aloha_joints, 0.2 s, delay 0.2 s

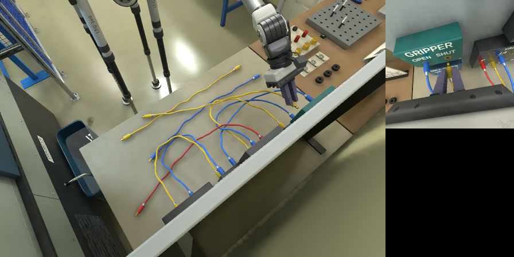R joints -61 98 88 82 103 52 -29, 949 207 213, 71 3 -71, 4 -100 -1, 14. Torso joints 676. Base. Camera 1066 -259 769, -35 24 -90, 58 82 -1
[-1.067, 1.707, 1.533, 1.424, 1.800, 0.916, -0.509, 0.12, 0.676, 0.000, 0.000, 0.000]

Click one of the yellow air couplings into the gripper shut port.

[-1.056, 1.706, 1.534, 1.406, 1.795, 0.917, -0.501, 0.00, 0.676, 0.000, 0.000, 0.000]
